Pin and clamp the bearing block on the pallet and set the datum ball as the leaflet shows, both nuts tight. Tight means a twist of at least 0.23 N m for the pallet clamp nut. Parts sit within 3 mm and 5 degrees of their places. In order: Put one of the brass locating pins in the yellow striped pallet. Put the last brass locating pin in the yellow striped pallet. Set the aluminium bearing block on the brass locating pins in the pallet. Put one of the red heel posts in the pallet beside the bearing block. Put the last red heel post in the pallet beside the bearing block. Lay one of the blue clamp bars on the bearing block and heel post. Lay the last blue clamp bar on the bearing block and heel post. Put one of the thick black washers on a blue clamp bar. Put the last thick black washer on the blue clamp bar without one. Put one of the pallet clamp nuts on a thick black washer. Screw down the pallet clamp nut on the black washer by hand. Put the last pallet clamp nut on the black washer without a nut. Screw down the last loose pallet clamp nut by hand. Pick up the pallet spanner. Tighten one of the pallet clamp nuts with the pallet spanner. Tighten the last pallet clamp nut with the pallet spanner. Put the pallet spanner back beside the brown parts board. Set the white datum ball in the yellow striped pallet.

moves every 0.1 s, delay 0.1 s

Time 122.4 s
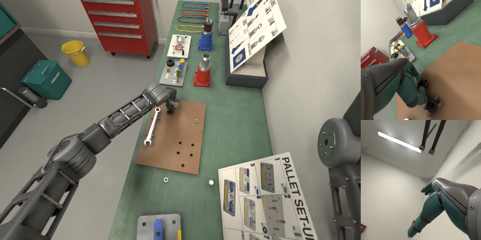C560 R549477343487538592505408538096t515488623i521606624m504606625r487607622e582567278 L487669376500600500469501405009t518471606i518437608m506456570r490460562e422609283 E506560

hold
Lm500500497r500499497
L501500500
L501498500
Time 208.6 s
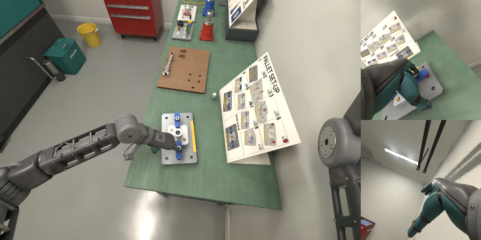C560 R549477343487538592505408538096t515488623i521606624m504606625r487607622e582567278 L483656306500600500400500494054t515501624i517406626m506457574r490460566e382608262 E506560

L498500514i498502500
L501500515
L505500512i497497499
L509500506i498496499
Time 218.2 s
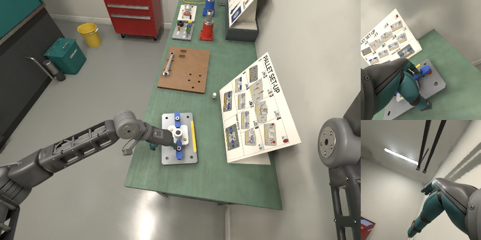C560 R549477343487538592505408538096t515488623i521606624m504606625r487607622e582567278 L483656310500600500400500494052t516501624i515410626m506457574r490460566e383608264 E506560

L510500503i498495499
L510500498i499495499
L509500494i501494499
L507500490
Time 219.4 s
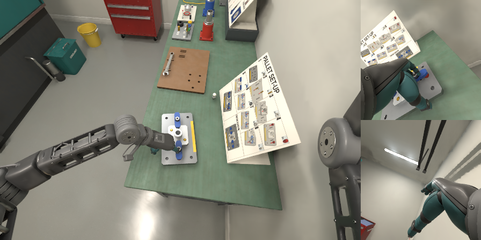C560 R549477343487538592505408538096t515488623i521606624m504606625r487607622e582567278 L482656305500600500400500494054t515501624i517406625m506457574r490460566e381607261 E506560

L489498510
L494494506
L502490501
L511489501
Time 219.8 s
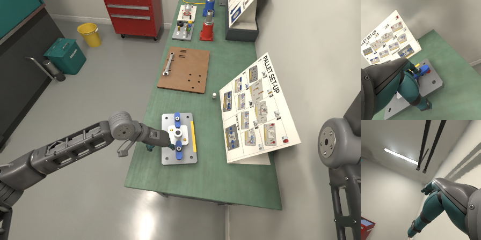C560 R549477343487538592505408538096t515488623i521606624m504606625r487607622e582567278 L480654308500600500400500494054t515501624i515406625m506457574r490460566e380606261 E506560

L521490502
L529491502
L526494500
L514497500
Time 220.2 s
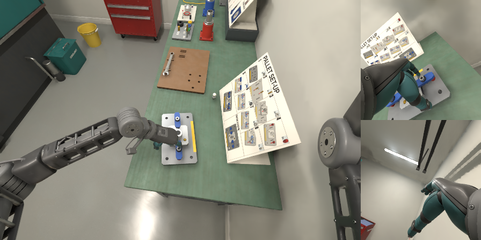C560 R549477343487538592505408538096t515488623i521606624m504606625r487607622e582567278 L490650308501600500400501494054t515501624i515406625m506457574r490460566e387608267 E506560

hold
hold
hold
Li500499500m500500501
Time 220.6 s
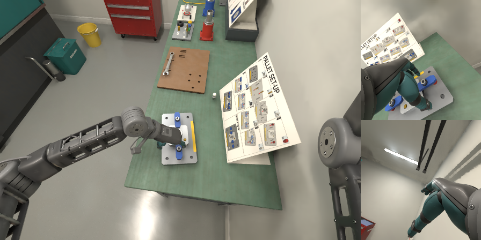C560 R549477343487538592505408538096t515488623i521606624m504606625r487607622e582567278 L490650308500600500400500494054t515501624i515406625m506457574r490460566e388608267 E506560

Lt500503500i502496500m499499512
Lt500507500i505493500m498489532
Lt500510499i506493500m499460546
Lt500508499i506493499m501441536
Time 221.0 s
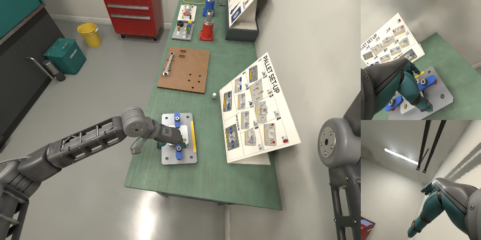C560 R549477343487538592505408538096t515488623i521606624m504606625r487607622e582567278 L490650308500600500400500494072t515508624i520398625m504444609r490460566e388608267 E506560

Li504496499m502457516
Lm501475501
Lm500490500
Lm500494500
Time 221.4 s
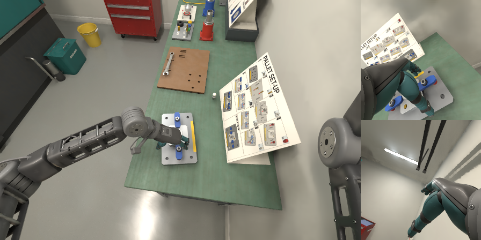C560 R549477343487538592505408538096t515488623i521606624m504606625r487607622e582567278 L490650308500600500400500494096t515512623i524394624m506396625r490460566e388608267 E506560

hold
L500500501t500490501i500505501m500506500
L498498505500501500500t500484501i500512501m500512500
L496496509t500485501i500513501m500512500
L494495513500502500500t499488500i500511500m500512500
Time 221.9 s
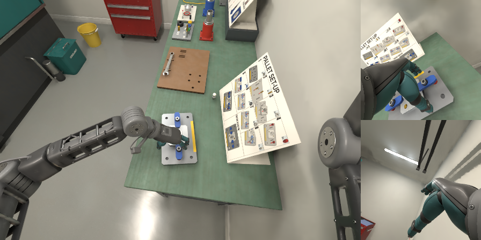C560 R549477343487538592505408538096t515488623i521606624m504606625r487607622e582567278 L490650310500600500400500495081t516499624i523404626m506403625r490460566e388608268 E506560

L493494517500502500500t499487500i500511500m500512500
L490493525500503500500t500487500i500511500m500512500
L486492532500504500500t500488500i500511500m500512500
L482494540500505500500t500490500i500511500m500512500
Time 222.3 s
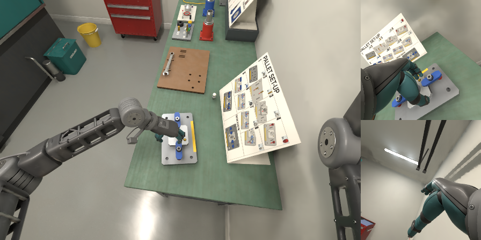C560 R549477343487538592505408538096t515488623i521606624m504606625r487607622e582567278 L486647318501600500400501499051t515484625i523418626m506418626r490460566e389606270 E506560

L480496545500506500500t500501500i500505500m500505500
L480499548500507500500t501496499i500503499m500503499r500500499
L480500548500506500500t500497500i500505500m500504500r500500501
L479502548500506501500t500495499i500504499m500503499r500500499
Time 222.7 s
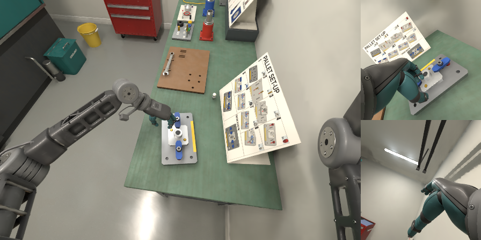C560 R549477343487538592505408538096t515488623i521606624m504606625r487607622e582567278 L478646337501600500400501508037t515478624i523426625m506427625r490460566e397604277 E506560

L479504547501506501500t501490498i500506499m500506499r500500497e527488521
L481505544501506501500t500498500i500501500m500501500r500499500e529486520
L483506538501505501500t500494499i500503500m500503499r500500499e530487518
L490505523t499502501i500499501m500500501r500500502
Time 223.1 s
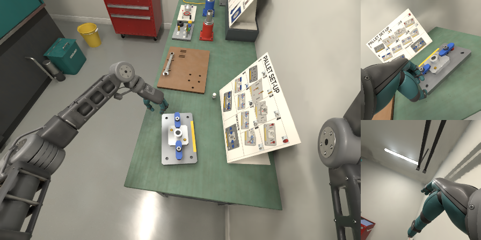C560 R549477343487537592505408538096t515488623i521606624m504606625r487607622e582567278 L470647356501600500401501516026t516472623i523431625m506431625r490459565e409599285 E506560

Lt500504501m500499501
Lt500505501
hold
L500500500500500500500 B501500500
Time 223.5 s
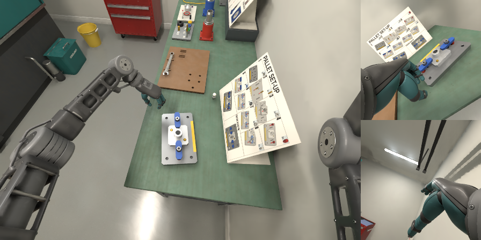C560 R549477343487538592505408538096t515488623i521606624m504606625r487607622e582567278 L468648360500600500402500517029t515475624i523431626m506431625r490460566e411598286 E506560

B506500500
B514500500
B524500500
B534499500
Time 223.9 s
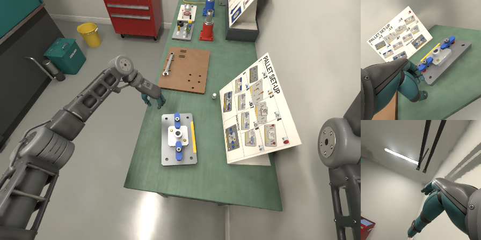C560 R549477343487538592505408538096t515488623i521606624m504606625r487607622e582567279 L468648359500600500402500518030t515475624i523431626m506431625r490460566e411598288 E506560

B544498500
B552499500
B559499500
B564498501
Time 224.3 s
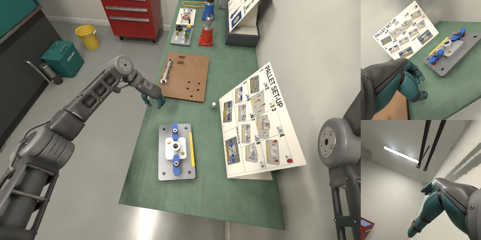C560 R549477343487538592505408538096t515488623i521606624m504606625r487607622e582567281 L468648359500600500402500517030t515475624i523431626m506431625r490460566e411598289 E506560

B567498501
B570498500
B571498500
B570498500
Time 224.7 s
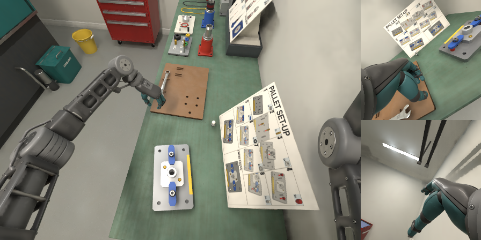C560 R549477343487538592505408538096t515488623i521606624m504606625r487607622e582567281 L468648359500600500402500517030t515475624i523431626m506431625r490460566e411598290 E506560

B568498500
B564499500
B559499500
B552498500
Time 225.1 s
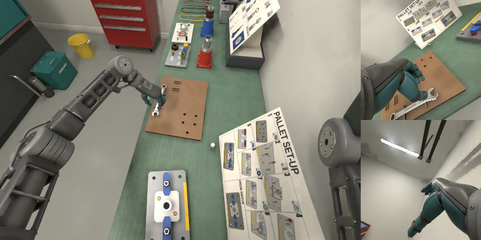C560 R549477343487537592505408538096t515488623i521606624m504606625r487607622e582567280 L468648360500600500402500517030t515475624i523431626m506431625r490460566e411598289 E506560

B545498500
B536499500
B526500501
B516500501
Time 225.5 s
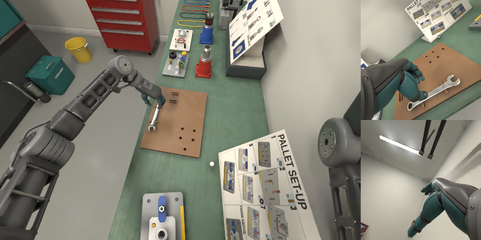C560 R549477343487537592505408538096t515488623i521606624m504606625r487607622e582567279 L468648360500600500402500517030t515475624i523431626m506431625r490460566e411598287 E506560

hold
hold
hold
hold
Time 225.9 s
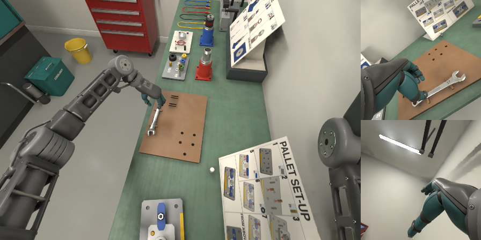C560 R549477343487538592505408538096t515488623i521606624m504606625r487607622e582567278 L468648359500600500402500517030t515475624i523431626m506431625r490460566e411598286 E506560

hold
hold
hold
L499509494t500502500i500498500m500498500
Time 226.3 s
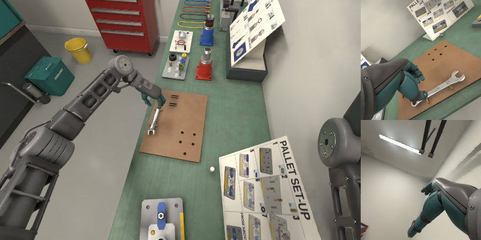C560 R549477343487538592505408538096t515488623i521606624m504606625r487607622e582567278 L468648360500600500402500517030t515475624i523431626m506431625r490460566e411598286 E506560

L499519488
L498528485t500502500
L499529488
L500527493
